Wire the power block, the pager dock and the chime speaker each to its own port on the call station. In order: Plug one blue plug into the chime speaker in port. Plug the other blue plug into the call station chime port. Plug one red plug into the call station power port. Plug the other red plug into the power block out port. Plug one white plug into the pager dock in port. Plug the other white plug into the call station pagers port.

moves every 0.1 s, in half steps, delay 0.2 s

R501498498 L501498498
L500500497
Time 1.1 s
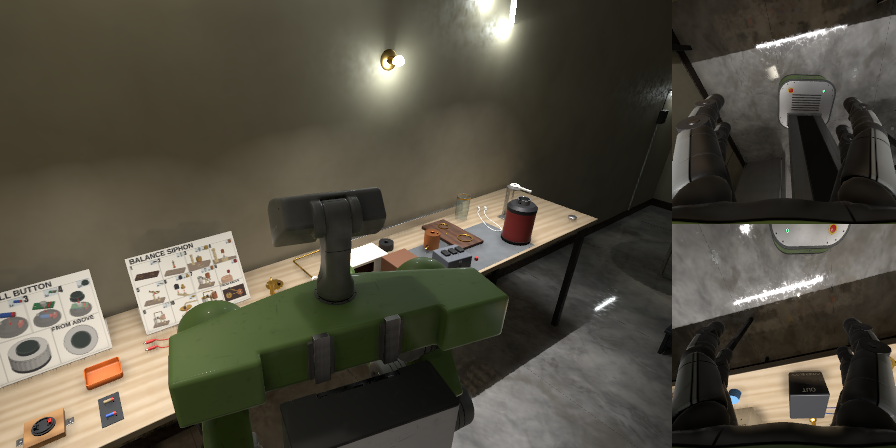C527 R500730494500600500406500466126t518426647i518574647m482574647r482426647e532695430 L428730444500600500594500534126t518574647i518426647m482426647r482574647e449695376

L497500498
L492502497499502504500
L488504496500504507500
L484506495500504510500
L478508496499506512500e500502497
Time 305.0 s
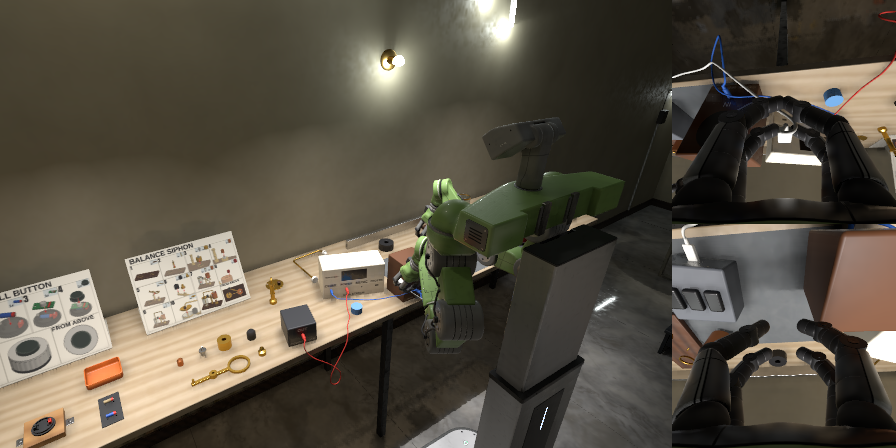C527 R595715641487597522414500449028t519478646i518522646m482522646r482478646e639691569 L562732573481590540409499459000t518504645i518494646m482488646r482516646e574706476

R378514498500490500500t500504500i500496500m500496500r500504500 L441560581490524497500
R368516495502488501500t500504500i500495500m500496500r500504500 L445562576490522497500
R369516494502488501500t500504500m500496500r500504500 L458566556494518498500
R374512490500490503500t500504500i500496500m500496500r500504500 L473568532497512500500
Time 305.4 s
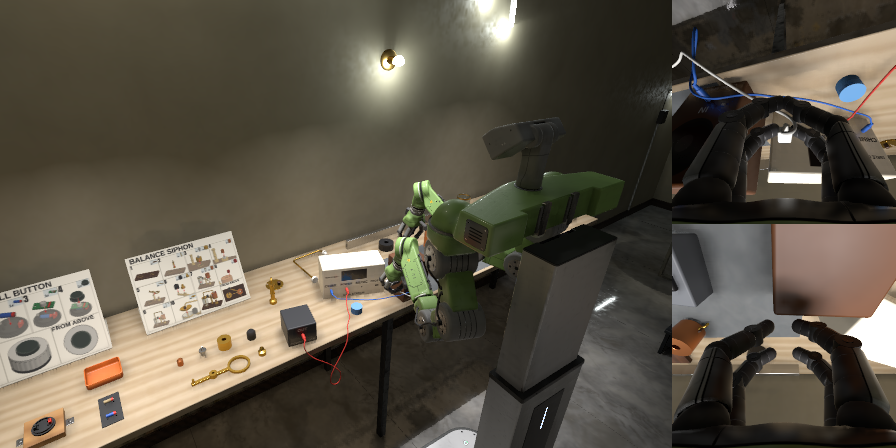C527 R573719642487597521417501444017t519483646i518516646m482517646r482483646e629689573 L552744588489593536404499473000t518504645i518494646m482488646r482516646e573709491

R378508488502490504500t500504500i500495500m500496500r500504500 L487558510
R386506489502490504500t500504500m500496500r500504500 L498544499
R413506492502492504500t500504500i500495500m500496500r500504500 L504526495
R446504495502494504500t500504500i500495500m500496500r500505500 L502510497
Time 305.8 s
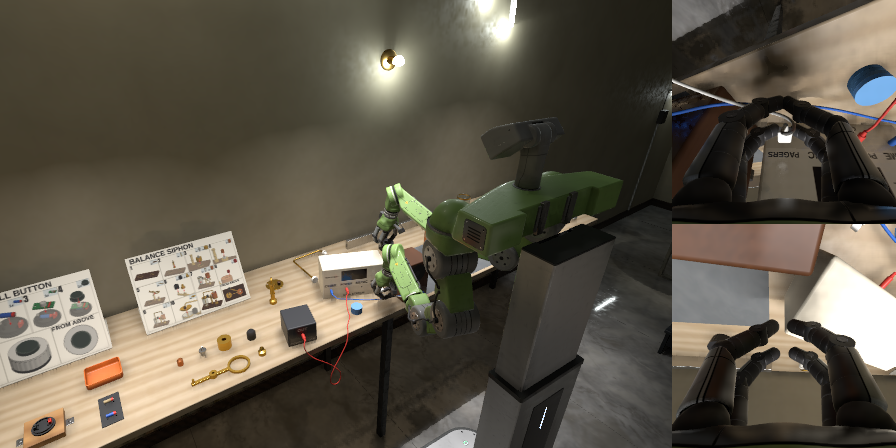C527 R546722641485597520422501438006t519488646i518511647m482512646r482488646e613683578 L546757595492594533402499480000t518504645i518494646m482488646r482516646e570711500

R477502498t500504500i500495500m500495500r500505500
Rt500504500m500495500r500505500
Rt500502499i500496498m500497499r500503499
Rt500510495i500485492m500486493r500514493
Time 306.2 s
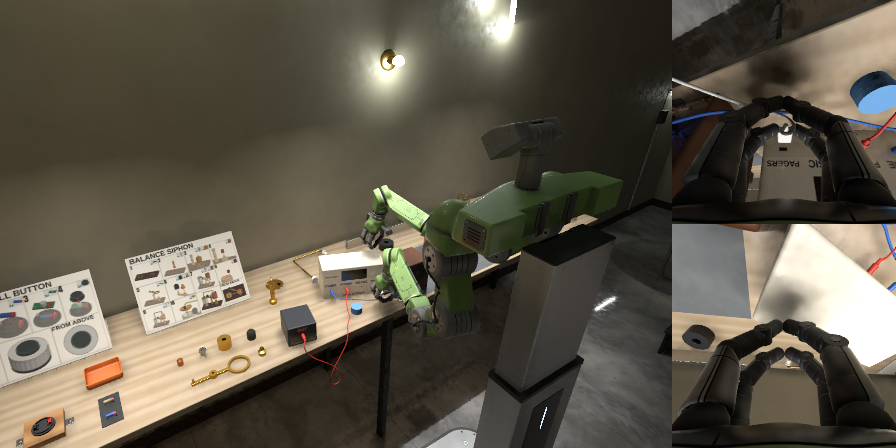C527 R536723640484597519424500435000t519493647i518506647m482508647r482493647e605678579 L546760594492594534402499480000t518504645i518494646m482488646r482516646e571713499

R503498500500500500500t500518491i500473485m500475486r500525486
R503500500t500523487i500467478m500468479r500532479
R502512501 L501502506
R502524501t500522487 L499502514
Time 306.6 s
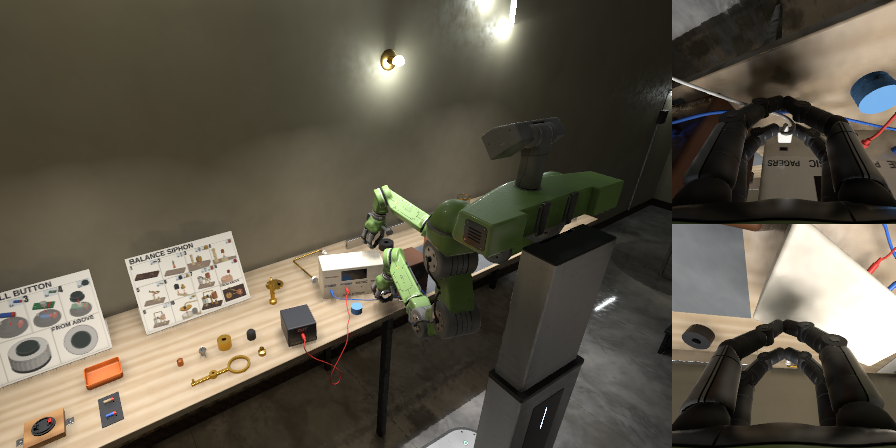C527 R536723640483597519424500435000t519495646i518504646m482505646r482495646e605678579 L547760594492594534402499480000t518504645i518494646m482488646r482516646e571713499

R500530503 L498502519
R500532503 L497504520500500503500
R500530500 L497504518
R500524497 L498502513
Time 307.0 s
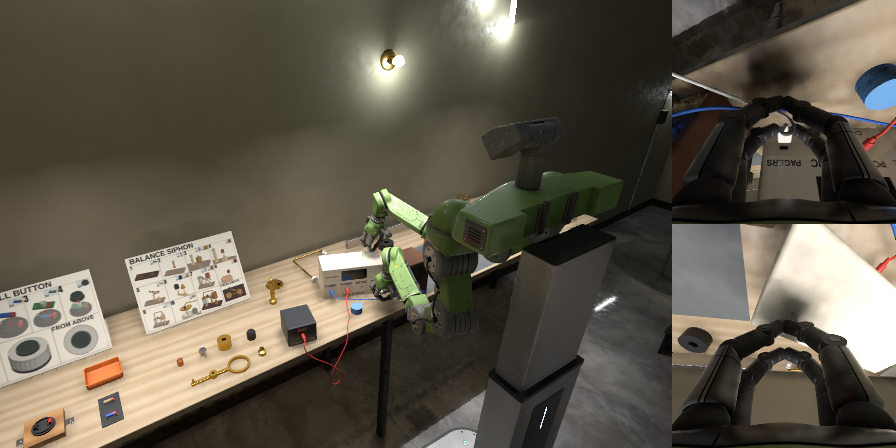C527 R536729641484597519424500435000t519495646i518504646m482505646r482495646e605680580 L546761598491594534402498480000t518504645i518494646m482488646r482516646e570712503

R501528496
R501534496
hold
hold
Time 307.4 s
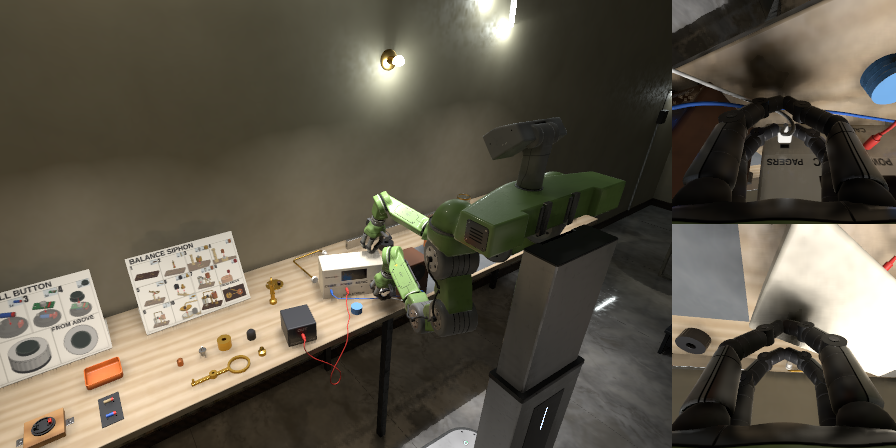C527 R535730641483596520424500435000t519495646i518504646m482505646r482495646e604680580 L546761599491593534402498480000t518504645i518494646m482488646r482516646e570712504

hold
Ri500468479
L498500503
L496502505
L496502505
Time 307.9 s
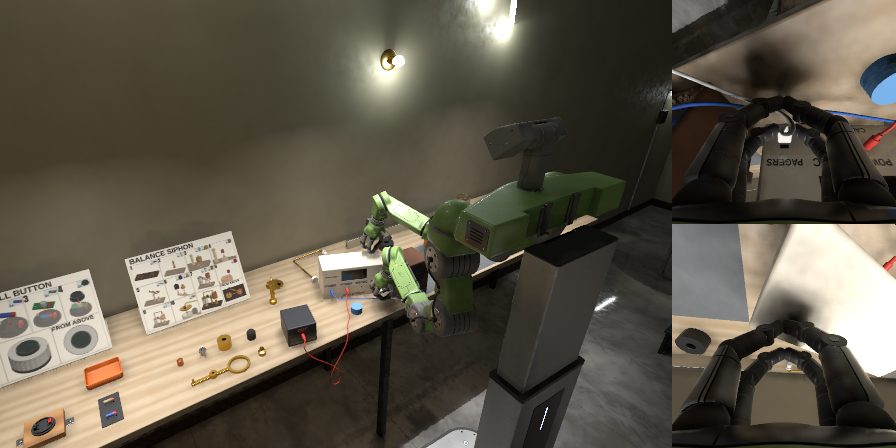C527 R535730641483597520424500435000t519495645i518504646m482505646r482495646e604679580 L546761600491593534402498480000t518504645i518494646m482488646r482516646e569712505

hold
hold
hold
L497500508
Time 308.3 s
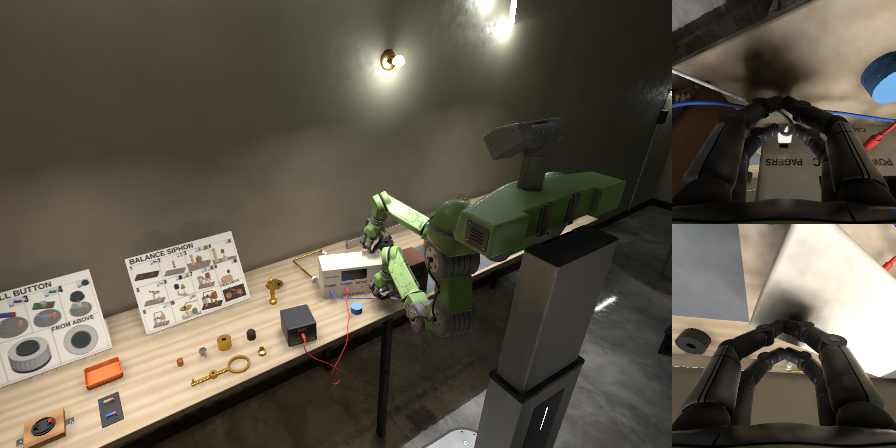C527 R535730641483597520424500435000t519495645i518504646m482505646r482495646e604679580 L545761600491593534402498480000t518504645i518494646m482488646r482516646e569712505

L498502513
L496502515
L496502515
L496502512
L497504510
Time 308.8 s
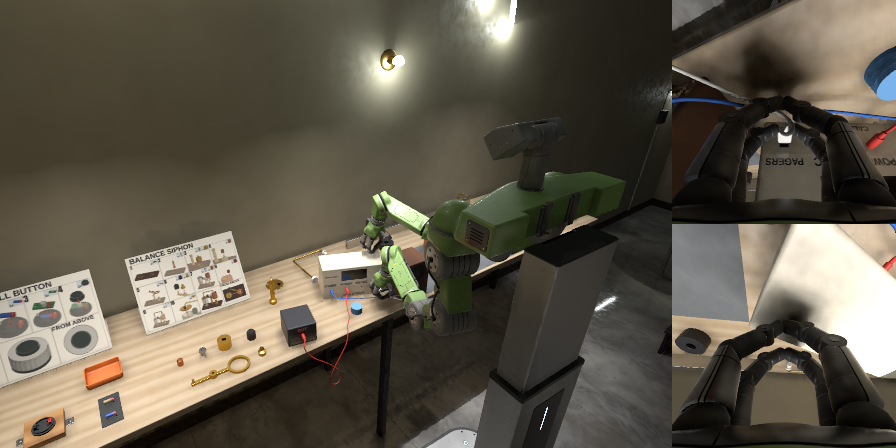C527 R535730641483597520424500435000t519495645i518504646m482505646r482495646e604679580 L545761603491593534402498480000t518504645i518494646m482488646r482516646e569712508

L498504509
L498504509
L497502510
L497500510
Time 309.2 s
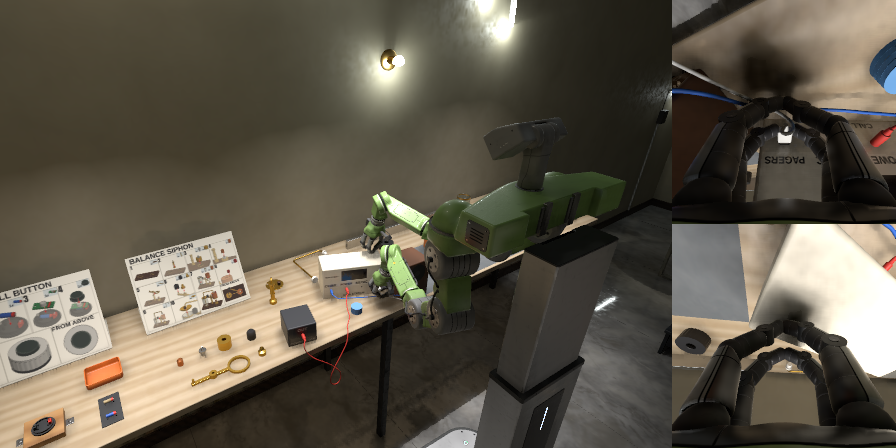C527 R535730641483597520424500435000t519495645i518504646m482505646r482495646e604679580 L545762604491594534402498480000t518504645i518494646m482488645r482516646e568712509

hold
hold
L499498512
L498500516
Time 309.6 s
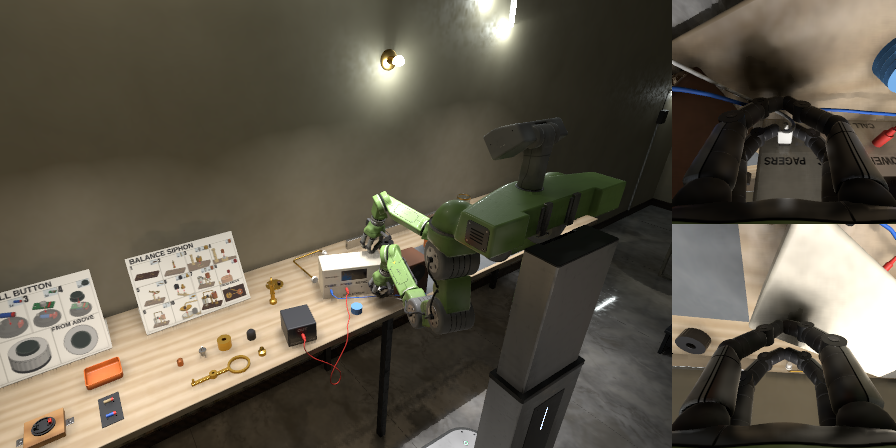C527 R535730641483597520424500435000t519495645i518504646m482505646r482495646e604679580 L544762605491594534402498480000t518504645i518494646m482488645r482516646e568711510

L497500518
L497498520
L496496522
L496494522
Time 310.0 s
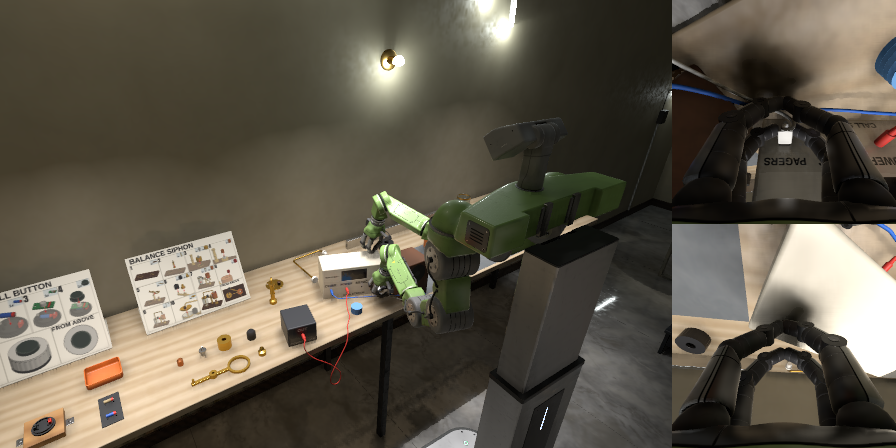C527 R535730641483596520424501435000t518495645i518504645m482505646r482495646e604679580 L544763606491594534402497480000t518504645i518494646m482488645r482516646e568711511

L496496519
L496498515
L496496509
L498496506
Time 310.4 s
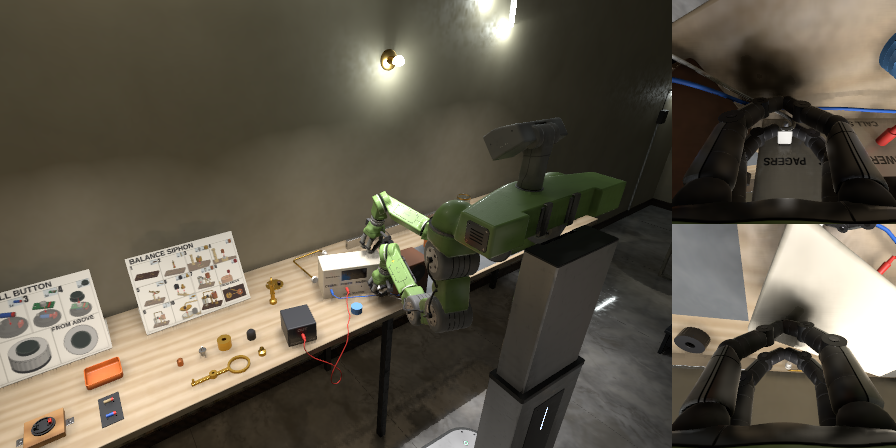C527 R535730641483596521424500435000t518495645i518504645m482505646r482495646e604679580 L544763607491594534402497480000t518504645i518494646m482488645r482515646e568711513

L499496504502500501500
L499498502
L499498502
hold
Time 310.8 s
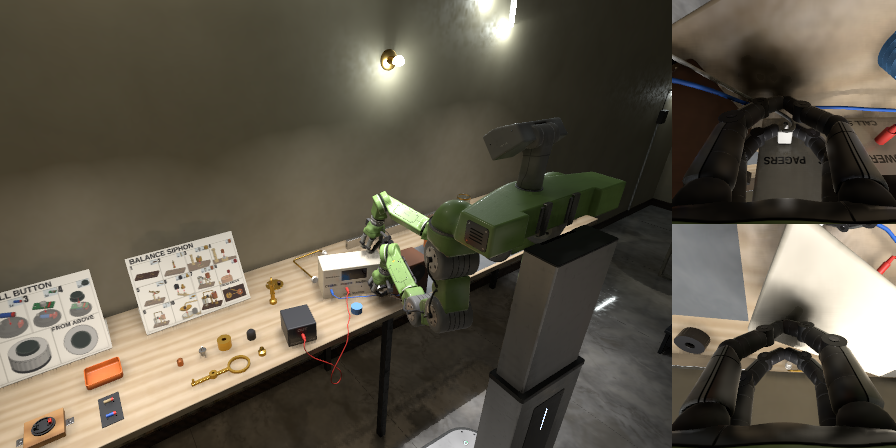C527 R535730641483596520424500435000t518495645i518504645m482505646r482495646e604679580 L544762607490593534402497480000t518504645i518494646m482488645r482516646e568711512

hold
hold
R505534496 L502500504500498500500
R505536496 L503500502500494500500
L503500502501494498500
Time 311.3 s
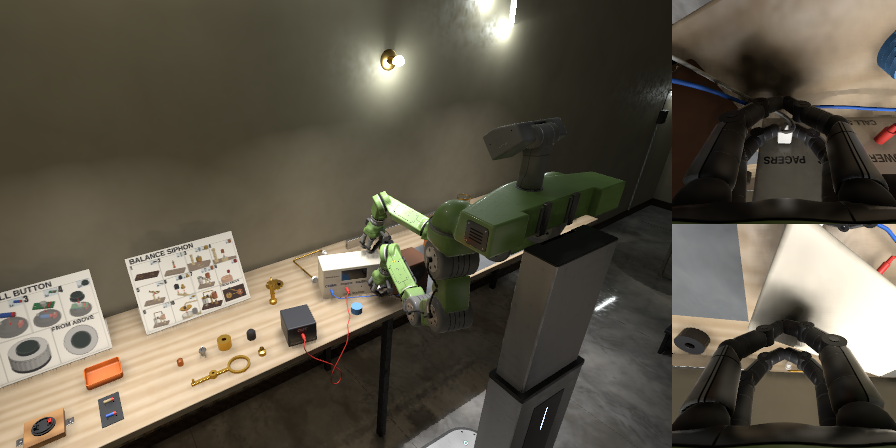C527 R535730641483596520424500435000t518495645i518504645m482505646r482495646e604679580 L544762607490593534402497480000t518504645i518494646m482488645r482516646e568711512

R506538495 L503502502501494498500
R506540495 L502502504
R508540496 L501502506
hold
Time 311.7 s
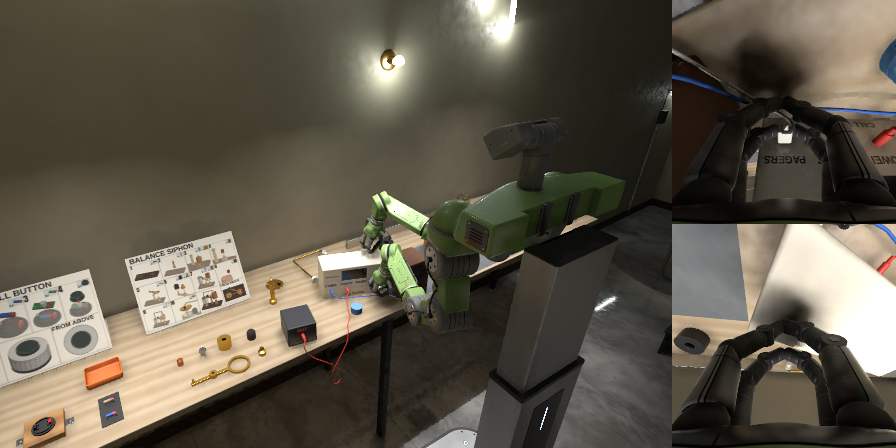C527 R535730641483596520424500435000t518495645i518504645m482505646r482495646e604679580 L545762607489593534403498476000t518504645i518494646m482488645r482516646e568711511

L501500506
hold
L500498507
L498500509
hold
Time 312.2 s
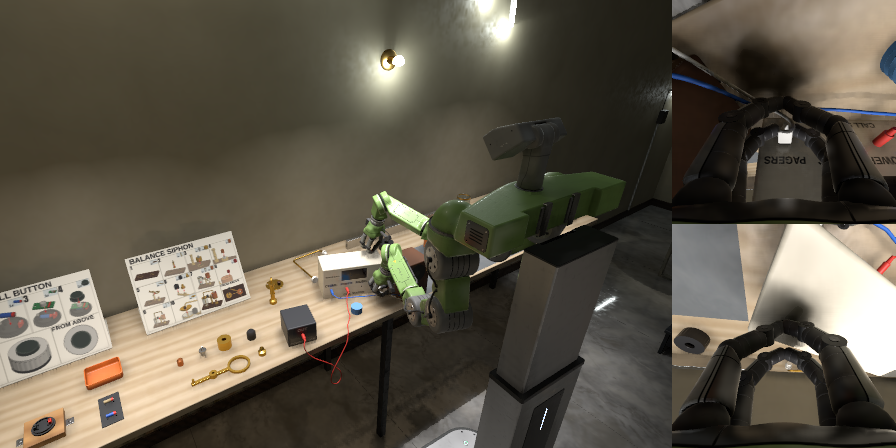C527 R535730641483596520424500435000t518495645i518504645m482505646r482495646e604679580 L545762607489593534403498476000t518504645i518494646m482488645r482516646e568711512

hold
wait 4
L498502509
L498504509
L498504509
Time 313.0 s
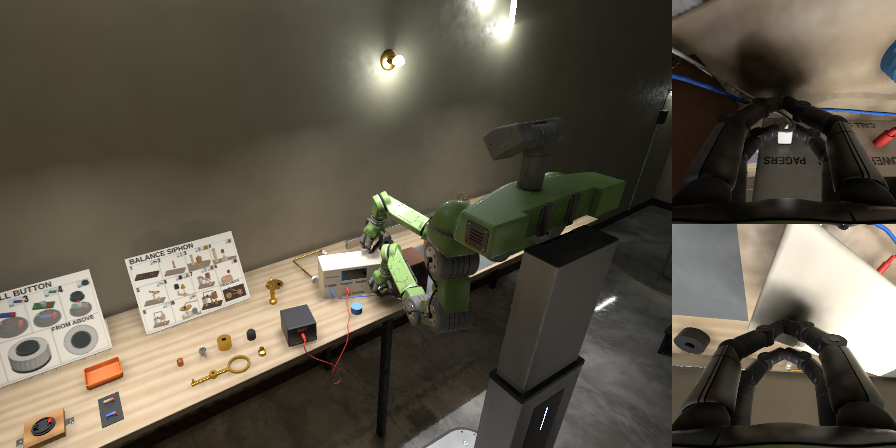C527 R535730641483596520424500435000t518495645i518504645m482505646r482495646e604679580 L545763607489593534403498476000t518504645i518494646m482488645r482516646e568711512

hold
L499500512
L499498512
L499496512
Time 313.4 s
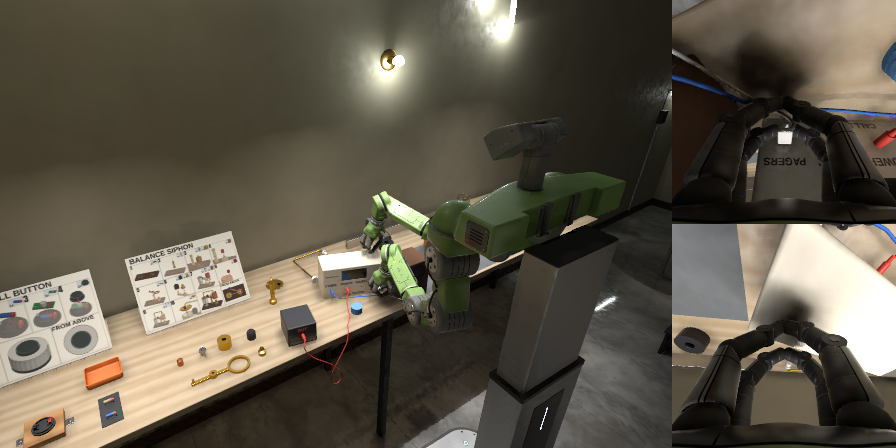C527 R535730641483596520424500435000t518495645i518504645m482505646r482495646e604680580 L545763608489593534403498476000t518504645i518494646m482488645r482516646e568711512

L499494512
L499496512
L500500513
L498502513
L493500512500500500500
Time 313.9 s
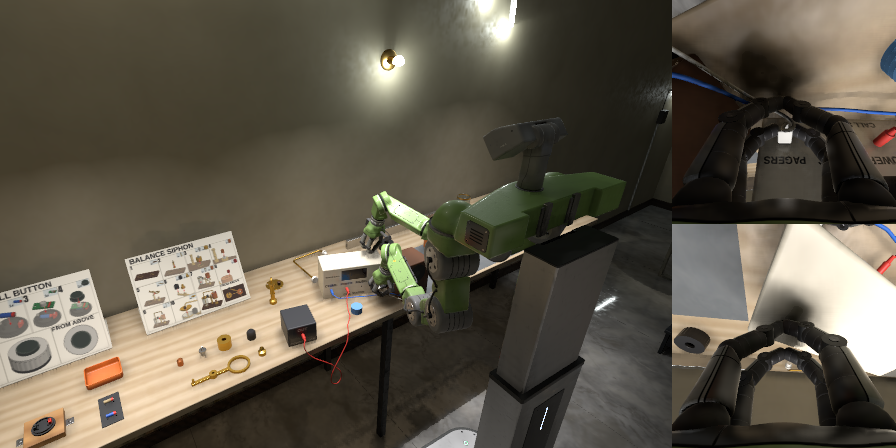C527 R535730641483596521424500435000t518495645i518504645m482505646r482495646e604680580 L545763607489593534403498476000t518504645i518494646m482488645r482516646e568711512

L496502512
L498502513
L498498513m500531483
L498494513
